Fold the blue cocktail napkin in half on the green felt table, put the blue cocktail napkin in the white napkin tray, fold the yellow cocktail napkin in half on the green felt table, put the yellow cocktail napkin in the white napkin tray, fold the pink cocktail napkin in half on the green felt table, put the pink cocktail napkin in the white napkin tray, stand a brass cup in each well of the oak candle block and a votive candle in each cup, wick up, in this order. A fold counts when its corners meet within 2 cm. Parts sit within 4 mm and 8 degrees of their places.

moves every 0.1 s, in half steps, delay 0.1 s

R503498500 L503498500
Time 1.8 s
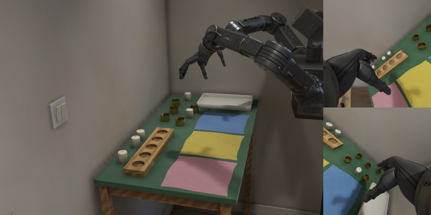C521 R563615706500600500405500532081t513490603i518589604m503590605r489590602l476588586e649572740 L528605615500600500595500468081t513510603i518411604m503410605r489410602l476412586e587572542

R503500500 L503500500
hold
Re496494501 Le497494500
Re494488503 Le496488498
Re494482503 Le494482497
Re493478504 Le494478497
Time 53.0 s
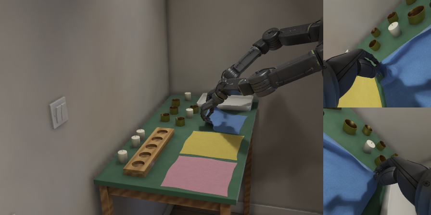C521 R562677718500600500405500533000t514544601i519553605m504550604r489549602l477550592e645590729 L549677673501600500597499476000t518451597i517442605m504466602r489457602l477455592e597610598

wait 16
R506488497 L502490496500502503500
R507478496501500501500 L503478494
R513464493501500504500 L506464492501504507500
R520454490504498507500e516476520 L507452490502504509500
R526450487504498510500 L510448488502506511500
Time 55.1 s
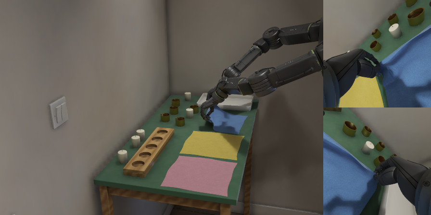C521 R563674718499600500405499533000t514544601i519553605m504550604r489549602l477550592e646589731 L549675672499600500597501475000t518451597i517442605m504466602r489457602l477455592e596609596

R530448486505500512500 L515446486504508513500e479480465
R535454482504500513500 L520450484505508514500
R538456482505502514500 L523454481505510514500
R543464479505504514500 L529460479505510514500
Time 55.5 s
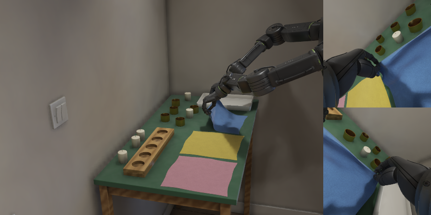C521 R567666716493600503406492532000t514544601i519553605m504550604r489549602l477550592e651585735 L551666671492600502595508471000t518451597i517442605m504466602r489457602l477455592e592606590

R548468478506506516500 L534464477506512516500
R546474476505508514500 L536470477506512516500
R545478478505508514500 L538476479505510514500
R536484480504508513500e519506509 L532484482505508512500
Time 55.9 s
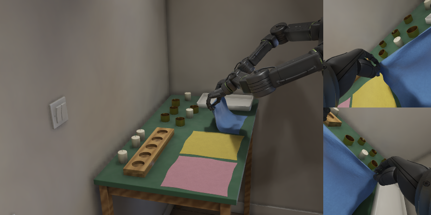C521 R574661713484599507408483534000t514544601i519553605m504550604r489549602l477550592e658585740 L556660668483598506592518466000t518451597i517442605m504466602r489457602l477455592e590605582

R529490484504506510500e510502505 L525490485502506509500
R517494489e504502502 L516494491
Re500500500
hold
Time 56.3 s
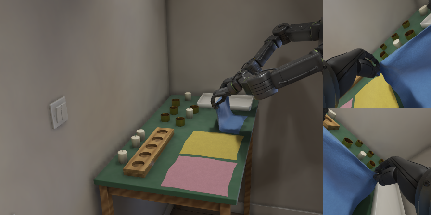C521 R579659711478597509410476537000t514544601i519553605m504550604r489549602l477550592e661586741 L560658665478597509590524462000t518451597i517442605m504467602r489457602l477455592e590606577

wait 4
L501500499
L500500500
hold
hold
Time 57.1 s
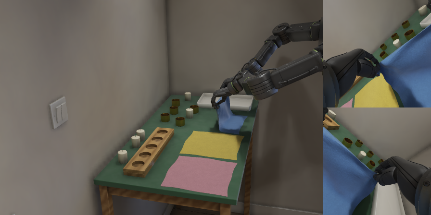C521 R579659711478597509410476537000t514544601i519553605m504550604r489549602l477550592e661586741 L560658665478597509589524462000t518451597i517442605m504467602r489457602l477455592e590606577

hold
hold
R510502496501500504500 L510502493503500503500
R517506492503500506500 L519506488503500506500
R530514489504500510500 L530512483505500509500e505512485
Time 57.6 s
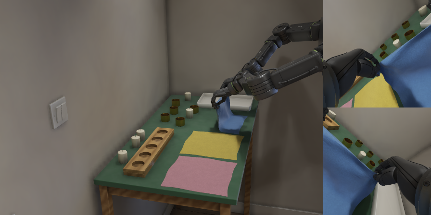C521 R580659710477597510411475537000t514544601i519553605m504550604r489549602l477550592e661586741 L561658665477597510589525462000t518451597i517442605m504467602r489457602l477455592e590606577

R537520485505502512500 L539518480507500513500e508518482
R543526482505502514500 L545524478508502514500e512524481
R543528482506500516500 L546528476506500516500e516530482
R543530482506500516500 L543532476506500516500e518532484
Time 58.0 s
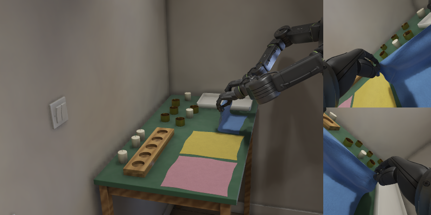C521 R585662708471595512413468537000t514544601i519553605m504550604r489549602l477550592e664590742 L566661662470595513587532463000t518451597i517442605m504467602r489457602l477455592e591609574

R542534483506500516500 L545536478506500516500e519534488
R540538485506500516500 L542538481506500516500e520534490
R539540486506500516500 L540540482508500514500
R536540486506500516500 L536542483507500513500e530544491
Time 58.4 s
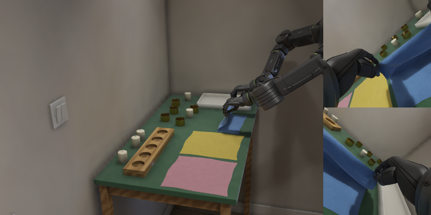C521 R591668706463591516416459536000t514544601i519553605m504550604r489549602l477550592e667596741 L573667659462591516584541464000t518451597i517442605m504467602r489457602l477455592e595614572

R533542489505500514500 L535544484507500513500e539552489
R530544489505500514500e519552485 L530546486505500514500e544556486
R529544490505500512500e526556484 L529548487507500513500e550558487
R526544490505500512500e530558483 L526546487505500512500e551554488
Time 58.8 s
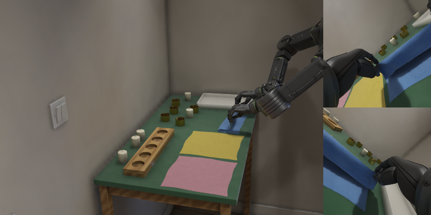C521 R596675704455587519420451534000t514544601i519553605m504550604r489549602l477550592e668602739 L578675657455587519580549466000t518451597i517442605m504467602r489457602l477455592e600622570

R523540492504500510500e528552483 L523542490504500510500e550548489
R519534494504500507500e523542484 L519536491504500507500e543540490
R513526496503500506500e518532487 L513528493503500506500e533530494
Re510520491 Le521518497
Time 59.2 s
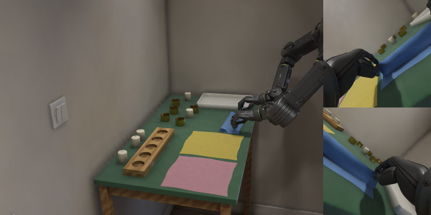C521 R599681703451585521422447533000t514544601i519553605m504550604r489549602l477550592e673611737 L581681656451584521578554467000t518451597i517442605m504467602r489457602l477455592e608631568

hold
L502502496
hold
hold
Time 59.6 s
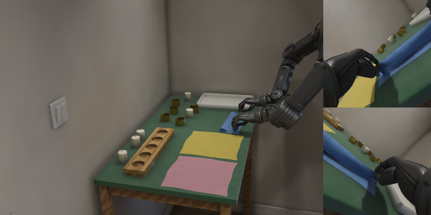C521 R600683703450584521423446533000t514544601i519553605m504550604r489549602l477550592e675613736 L582683656450584522577554467000t518451597i517442605m504467602r489457602l477455592e611633568

hold
R500492500 L499492499
R497482500500502497500e508496506 L496482501500500497500e502500496
R491468502497502494500e514492509 L490470504497498494500e503502492
R487458504498502491500 L483462505498498491500e506504492
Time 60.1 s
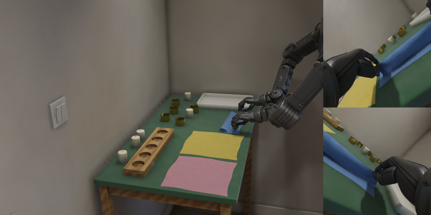C521 R599681703451584521422446533000t514544601i519553605m504550604r489549602l477550592e675613736 L581682656451584521578554467000t518451597i517442605m504467602r489457602l477455592e611633567

R483452505496500490500 L480456508496498490500e507504493
R477452508496500490500 L476456509496500490500e507506496
R473454509496500490500 L473456509496500490500e504504502
R470456509496500490500 L468458510496500490500e494498505
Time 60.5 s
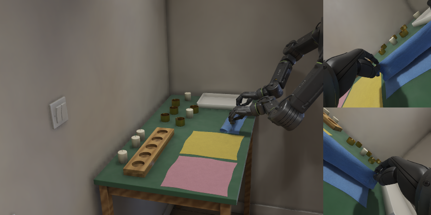C521 R596674704456587519420452535000t514544601i519553605m504550604r489549602l477550592e676610738 L578675658456588519581548466000t518451597i517442605m504467602r489457602l477455592e612633566

R467458511495500488500 L467460511495500488500
R465462513495500488500 L464464514495500488500
R461468514493500487500 L461466514495500488500
R460470515495500488500 L458470514496500487500
